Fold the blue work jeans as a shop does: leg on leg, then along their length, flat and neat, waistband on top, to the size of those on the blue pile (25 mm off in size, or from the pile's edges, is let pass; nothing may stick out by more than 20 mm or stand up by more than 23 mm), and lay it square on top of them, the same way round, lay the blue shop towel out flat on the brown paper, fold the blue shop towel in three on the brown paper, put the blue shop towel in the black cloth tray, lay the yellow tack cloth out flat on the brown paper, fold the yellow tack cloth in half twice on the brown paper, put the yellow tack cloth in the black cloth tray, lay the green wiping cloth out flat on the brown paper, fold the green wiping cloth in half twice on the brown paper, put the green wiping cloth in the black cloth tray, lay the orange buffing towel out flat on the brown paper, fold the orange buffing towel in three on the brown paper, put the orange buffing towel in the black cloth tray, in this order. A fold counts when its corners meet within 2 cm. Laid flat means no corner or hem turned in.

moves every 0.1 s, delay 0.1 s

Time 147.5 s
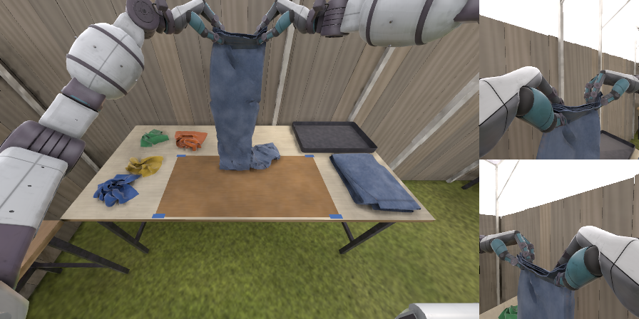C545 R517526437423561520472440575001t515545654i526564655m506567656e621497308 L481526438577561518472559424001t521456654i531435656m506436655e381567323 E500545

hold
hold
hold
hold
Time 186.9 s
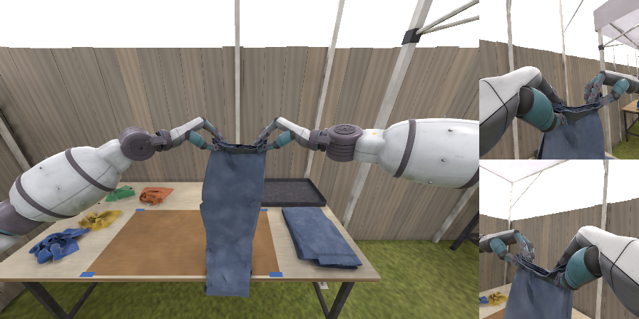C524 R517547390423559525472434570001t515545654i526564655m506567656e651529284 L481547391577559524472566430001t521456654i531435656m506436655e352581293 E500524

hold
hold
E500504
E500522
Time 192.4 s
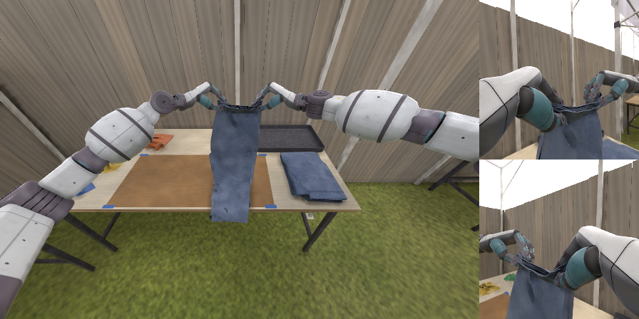C542 R517577426423560520472439575001t515544654i526564655m506567656e638551308 L481577426577560520472561426001t521456654i531435656m506436655e369592306 E500542

R502525524499501499500 L498524524499500501500
R502525523e485521512 L498524523499500501500
R502523521 L498523521
R501524516 L498523517
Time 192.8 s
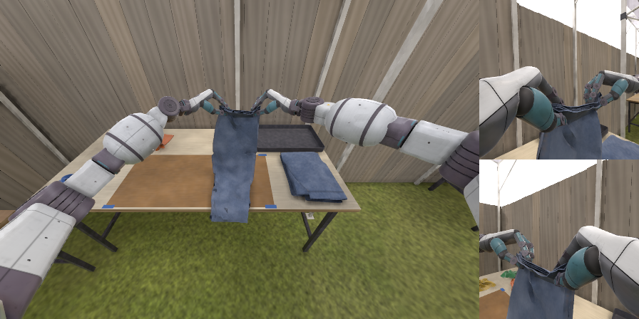C542 R517587435423561519472441575001t515544654i526564655m506567656e631559313 L481587436577561519471560425001t521456654i531435656m506436655e377597310 E500542

R502520512500501500500 L498520512500499500500
R502519507 L498519507
R501520503 L498521503
R501520499 L498520499
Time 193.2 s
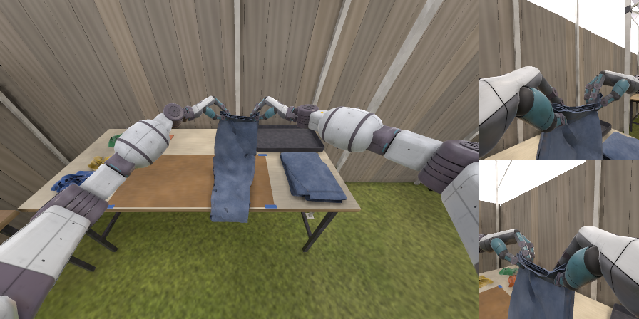C542 R517597440423561519472441576001t515544654i526564655m506567656e626567316 L481596441577561519472560425001t521456654i531435656m506436655e384603312 E500542

R501519495 L498519495e498508493
R501519489 L498519489
R501518485501500500500 L498518485501500500500
R502518482502500500500 L498518481
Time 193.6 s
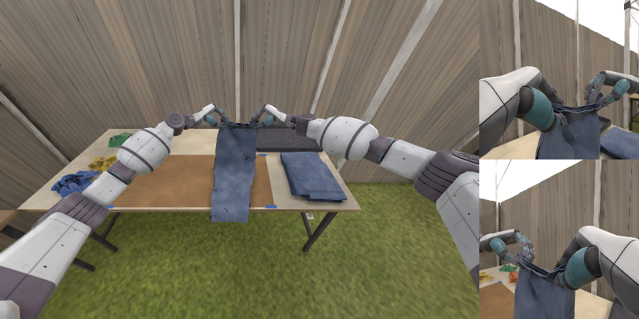C542 R517605437423561520472441576001t515544654i526564655m506567656e626574314 L481605438577561520472560425001t521456654i531435656m506436655e384607308 E500542

R502519480 L499519480502500500500
R502519479502500500500 L499519479
R502519479 L498520479502501500500
R501521477502500500500 L498521477502501500500e492513480
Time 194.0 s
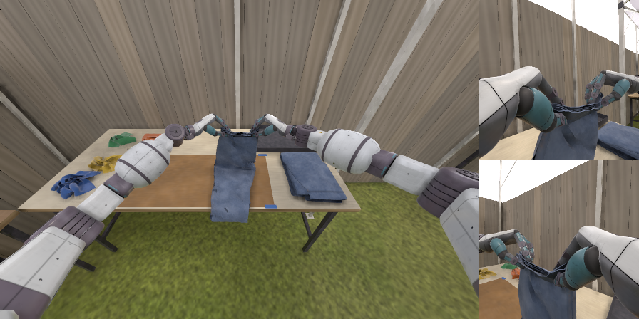C542 R517613428423560522473438574001t515544654i526564655m506567656e630582308 L481613429577560522473562426001t521456654i531435656m506436655e381613301 E500542

R501522475502500500500 L498522475502500500500
R502523473502500500500 L499522474503500500500
R502523473503500500500 L499524473
R502523474503500500500 L499523474502501500500
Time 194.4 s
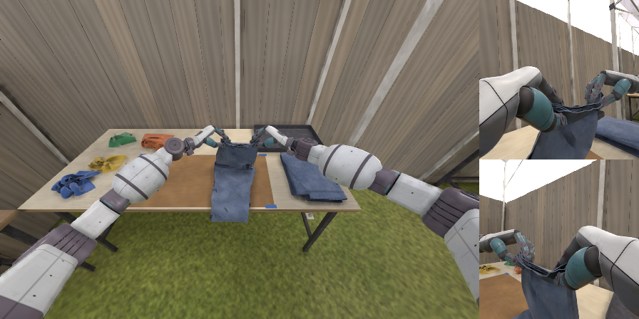C542 R517623418423560524473436572001t515544654i526564655m506567656e633592300 L481623419577559524473565429001t521456654i531435656m506436655e378620292 E500542

R502523474502500500500 L498523475503501501500
R502524475502500500500 L499523474
R501523474503499500500 L498523474502500500500
R502523474503499500500 L498523474503500500500e501519472
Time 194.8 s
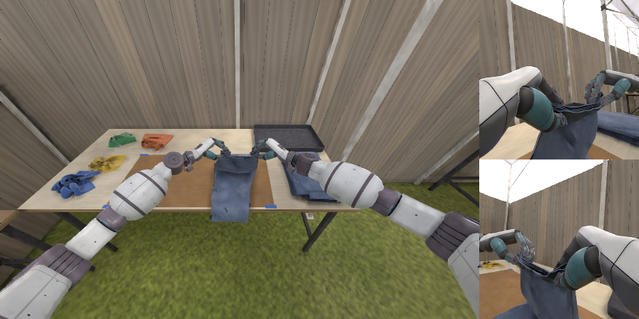C542 R517633407423559526473433569001t515544654i526564655m506567656e635603289 L481633408577559526472567431001t521456654i531435656m506436655e376628281 E500542

R502523475503500500500 L499524474503501500500
R502523475503500500500 L498523474503501500500
R501521474504500500500 L498521474504500500500
R501521474504500500500 L498521474504500500500e509519468
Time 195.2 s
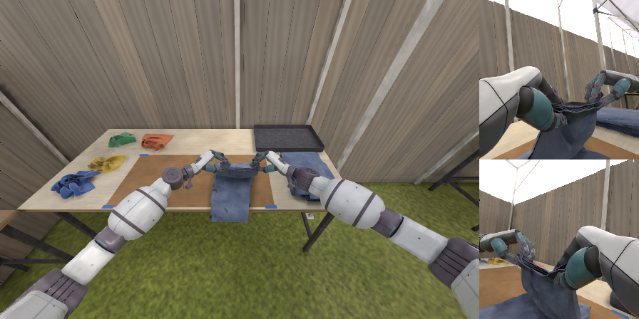C542 R517643395423557529472430566001t515544654i526565655m506567656e635613278 L481642396577557528472570435001t521456654i531434656m506436655e378636268 E500542

R502521474505500500500 L498522474504500500500
R502520475505500500500 L499521474505500500500e514519467
R502521475505500500500 L499522474505501500500
R502520475505500500500 L499521474505501500500
